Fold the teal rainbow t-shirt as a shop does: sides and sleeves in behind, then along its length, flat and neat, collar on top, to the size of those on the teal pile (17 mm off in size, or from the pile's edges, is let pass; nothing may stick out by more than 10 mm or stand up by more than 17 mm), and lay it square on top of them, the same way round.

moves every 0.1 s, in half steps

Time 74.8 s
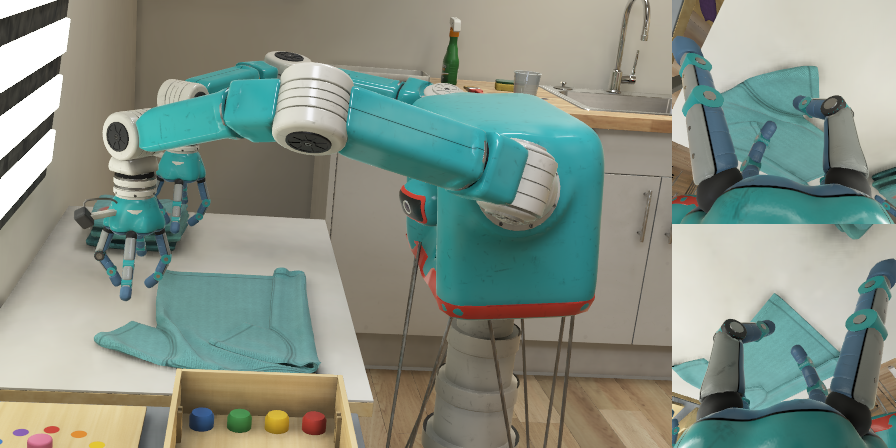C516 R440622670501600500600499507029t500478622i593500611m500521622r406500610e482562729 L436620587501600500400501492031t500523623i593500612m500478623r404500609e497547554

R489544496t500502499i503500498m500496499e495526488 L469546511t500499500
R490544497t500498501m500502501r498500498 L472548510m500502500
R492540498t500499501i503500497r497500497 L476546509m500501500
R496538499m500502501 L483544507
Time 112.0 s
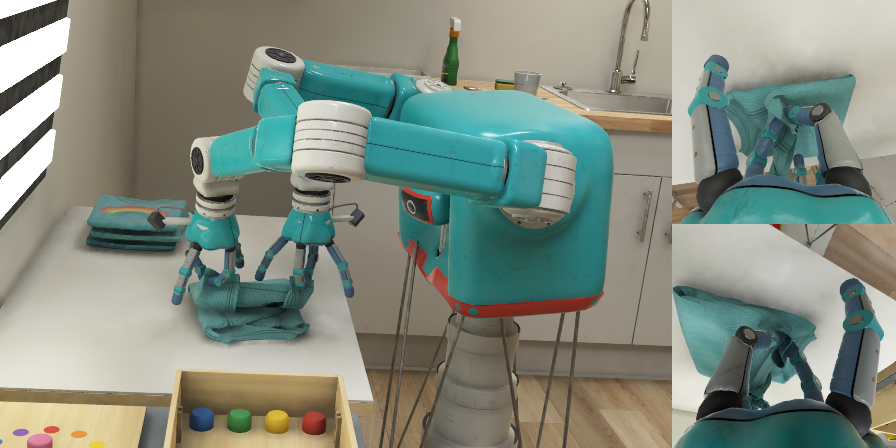C516 R500630622500600500473500404000t500492620i575500622m500505618r424500622e478557689 L461628618495598521416485552000t500508620i575500622m500494618r423500621e504556551

R501502498502500501500e496530501 L501502498
R500500494504500501500e500522492 L502500494
R503506490506500502500e502522486 L505506489
R500510487506500500500e507514479 L504510487
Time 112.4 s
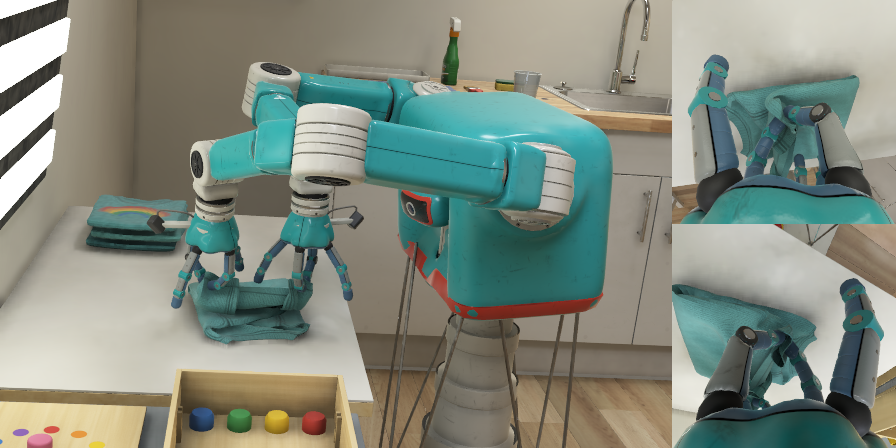C516 R499631621500600503473502404000t500492620i575500622m500505618r424500622e477563687 L461630617495598521416485552000t500508620i575500622m500494618r423500621e504557549

R498510485508500500500 L504512487502502501500
R501510484508500502500 L505510485
R501514484508500502500 L507514483
R499512483508500500500 L505514483
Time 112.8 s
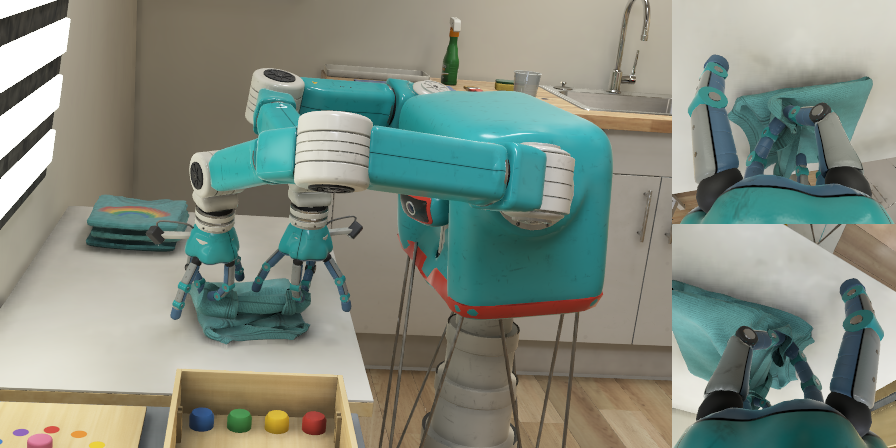C516 R499634618499600509473508404000t500492620i575500622m500505618r424500622e480565681 L462633614495598522416484552000t500508620i575500622m500494618r423500621e505558547

R501512484508500500500 L505514485502500501500
R503512484510500503500 L505512485
R500512485510500503500 L507512485501500503500
R500510487508500500500 L506510487501500503500
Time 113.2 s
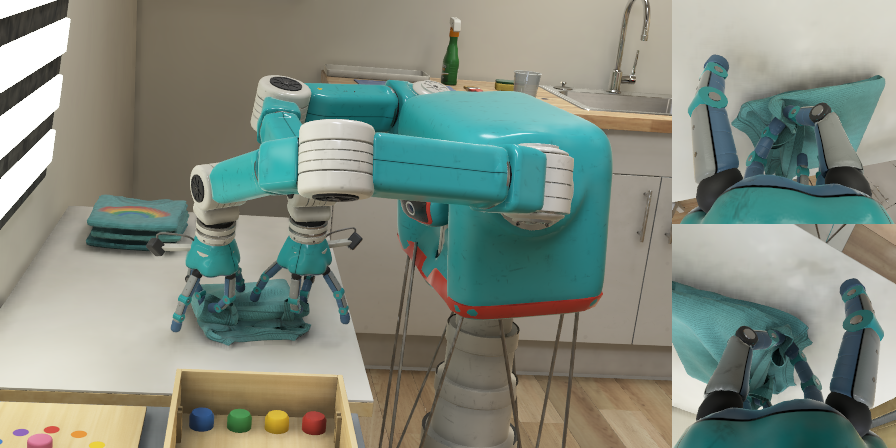C516 R498637614498599516473515405000t500492620i575500622m500505618r424500622e483567674 L462636610494597523416483552000t500508620i575500622m500494618r423500621e507560543

R501508490508500500500 L505508489
R500508492506500500500 L505506491502500501500
R499504496504500501500 L504502495
hold
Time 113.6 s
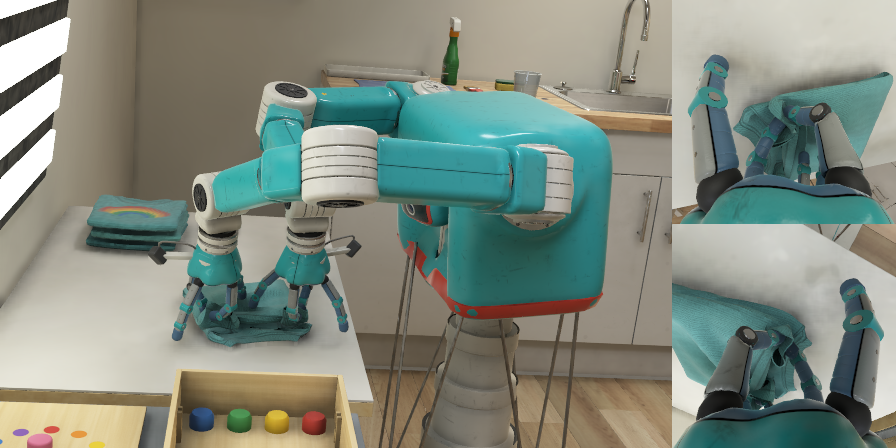C516 R498639613499598520473519406000t500492620i575500622m500505618r424500622e485569671 L463638608494597524416482552000t500508620i575500622m500494618r423500621e508561541

R502498501
hold
hold
L504498501
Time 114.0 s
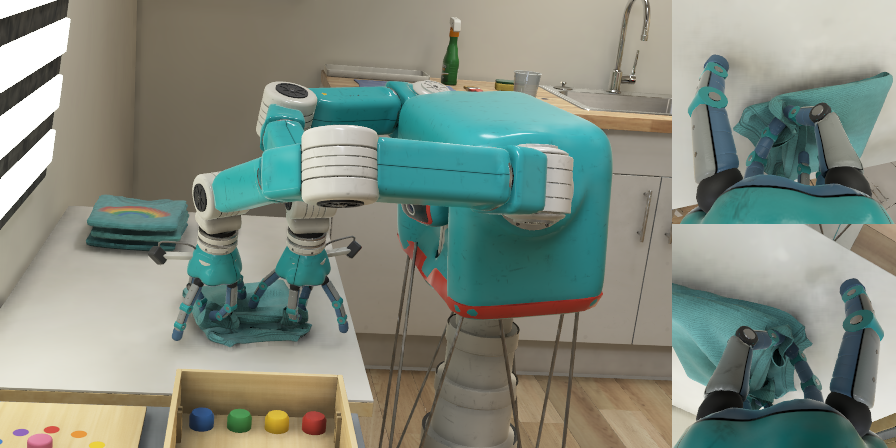C516 R498639613498598521473520406000t500492620i575500622m500505618r424500622e485569670 L463638608493597524416482552000t500508620i575500622m500494618r423500621e508561541

L506498500
R503496499t500519486i503500499m500476479r498500499 L509496499t500480485i503500499m500525479r498500499
Rt500508495i511500495m500488493r490500495 L507496498t500491494i511500494m500512493r491500494
R504494495t500494502i517500490m500507503r485500491 L506494495t500506501i514500492m500494503r486500491
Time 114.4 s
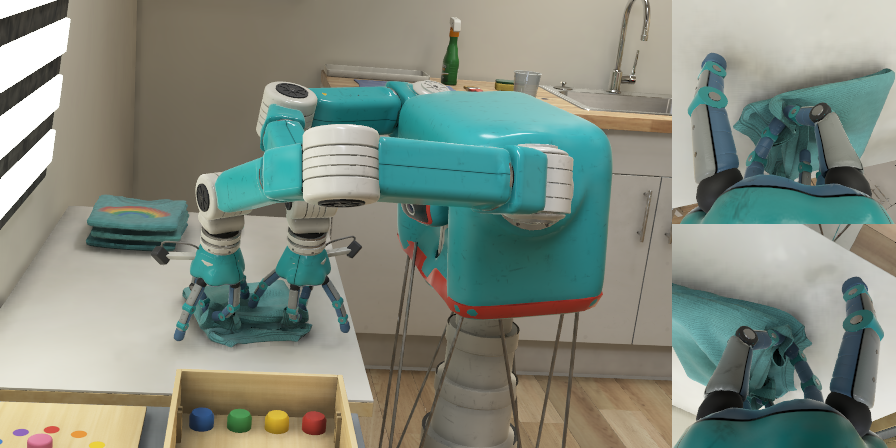C516 R498639613498598521473519406000t500492620i579500620m500505618r421500620e486569670 L464638608493597524417482552001t500508621i579500621m500494619r420500620e508561541

R504494493t500490503i514500491m500513505r482500488 L504494493t500510503i517500488m500488505r487500492
R504496495t500489503i510500492m500515505r488500491 L504496493t500510503i511500492m500486505r488500491
Rt500494502i507500495m500509503e497524501 Lt500506502i508500494m500490503
Re496536505 Lt500502500m500496501
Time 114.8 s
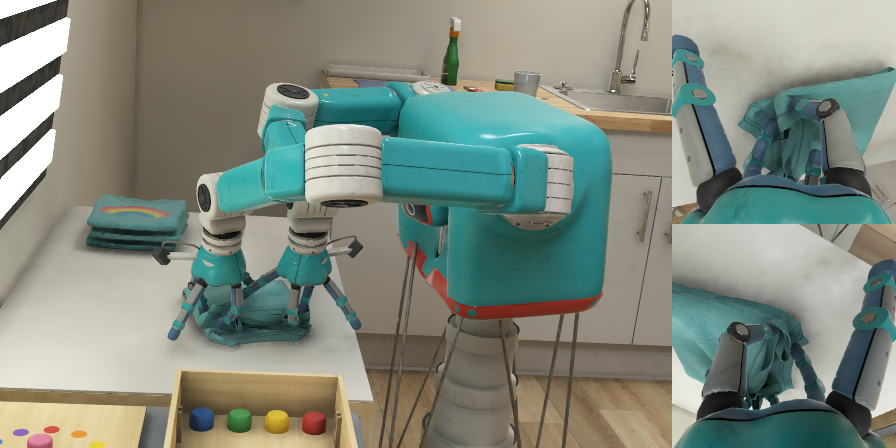C516 R499639612498598521473520406023t500482623i594500610m500518623r405500610e486571670 L465638607493597524417482552022t500518623i594500610m500482623r405500610e509561539

R503498497498500499500 L501496496
R505496489496500499500r499500499 L505496491497500501500
R507498485496500501500 L509498484496500501500
R505496483494500500500 L506494481494500500500
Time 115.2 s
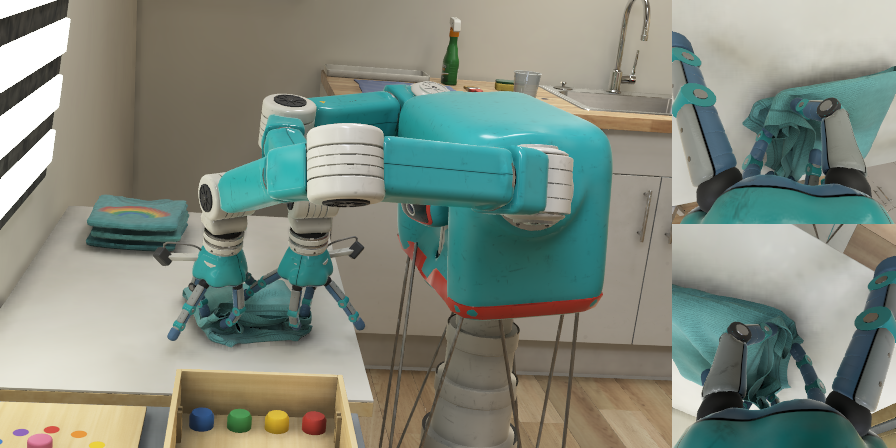C516 R499639610499598519473518405024t500481623i596500609m500518623r404500609e486573669 L465638606493597523417482552024t500519623i596500608m500481623r404500608e509560538

R507494483492500500500 L507494479494500500500
R507494483490500499500 L508494480492500500500
R507490483490500499500 L508490480492500500500
R507486485487500500500 L505484483492500500500
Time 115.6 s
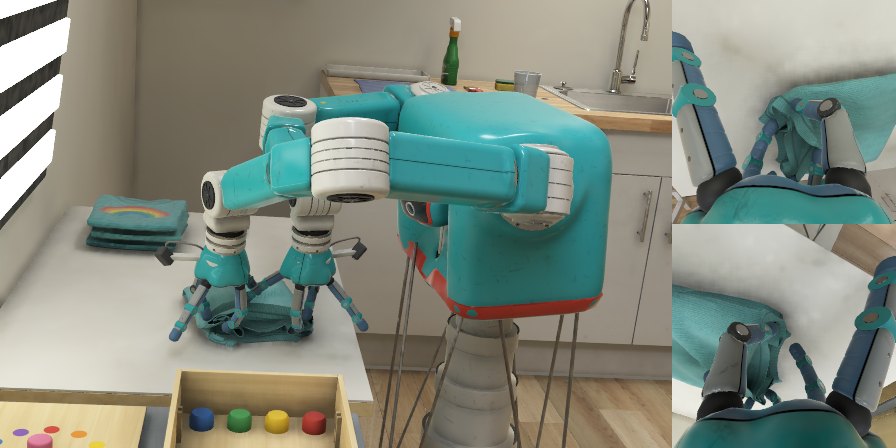C516 R500638606499599513473512404024t500481623i596500609m500518623r404500608e486574669 L467637601493598517417485553024t500519623i596500608m500481623r404500608e511558537

R506476487485500500500 L504476487490500499500
R504466493484500499500 L505466491488498498500
R502460501488500498500 L503462497488498498500
R501460509 L497464501492500498500
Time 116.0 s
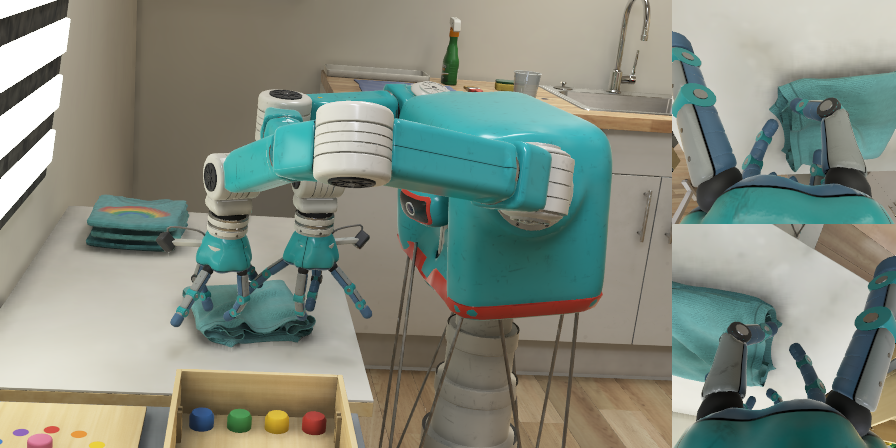C516 R501632604500600501473501404024t500481623i596500609m500518623r404500608e484571673 L467631598494599509416490553024t500519623i596500608m500481623r404500608e511553538

R501460517498500499500t500499500m500501500 L494464506495500496500t500501500m500499500
R497456522 L493464510493500496500
R495452530m500502500r501500501 L489460513493500496500
R496452534 L486458517493500496500
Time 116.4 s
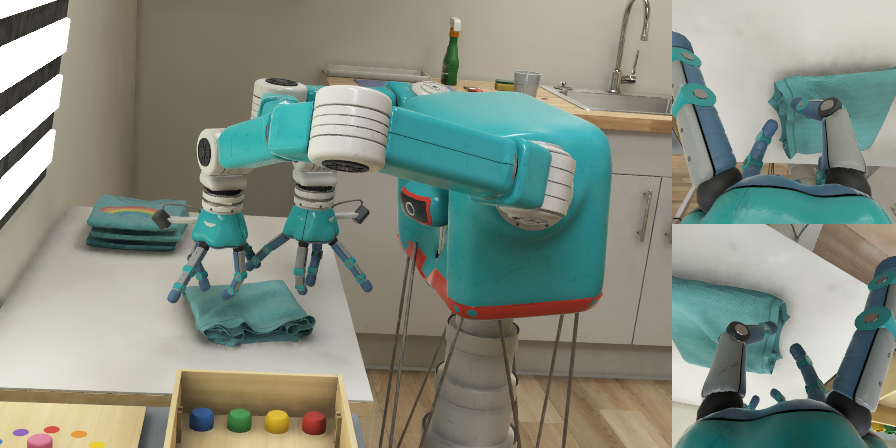C516 R500622608500600500473500404025t500480623i596500609m500519623r405500610e481567678 L465623600497600504416495554025t500519623i596500608m500481623r401500606e510549542

R496456541t500499500 L483458520493502496500t500501500m500499500
R493458548m500501500 L482460524495502496500r503500503
R492460554t500498500m500501500r497500498 L478462529496500499500t500502500m500498500
R492464558m500501500 L475464532
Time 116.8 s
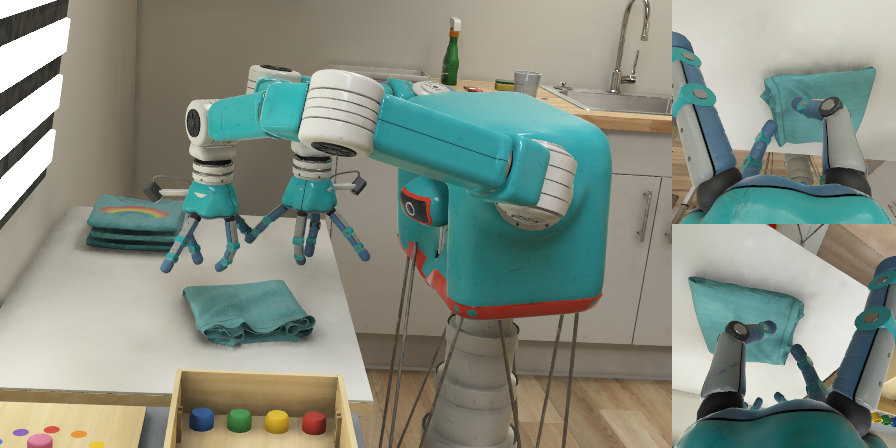C516 R499615616500600500475500403027t500480623i596500609m500520623r407500611e478562687 L462615605500600501416500554027t500520623i596500608m500480623r397500602e507546551

R492468558m500502500r496500496 L474470536m500498500r508500508
R491474556r496500496 L477476539t500501500r509500509e487492548
R490480551t500499500r494500495 L481478542t500501500r509500508
R493484544 L481480540r505500504
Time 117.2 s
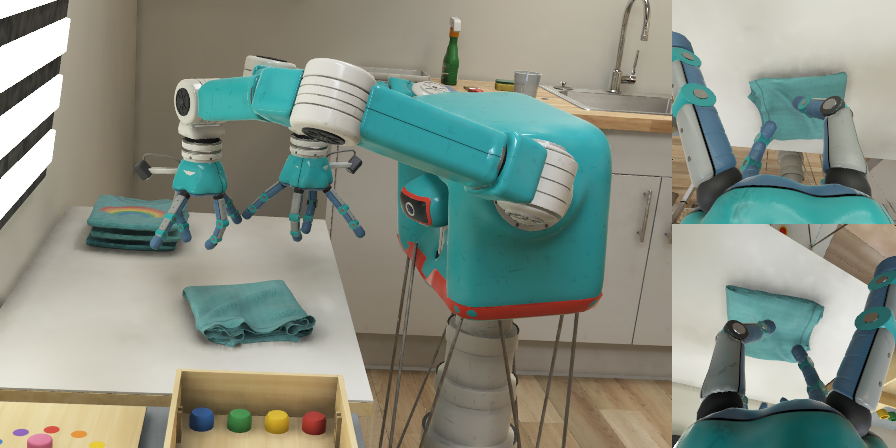C516 R497609629500600500474500404030t500478623i596500609m500522623r405500609e475560698 L457609613500600500416500554030t500522623i596500608m500478624r404500609e504545561

R497488530r499500499 L487486527r499500500
Rr501500501 L494492513
R501498503 Lr497500497
Rr501500501
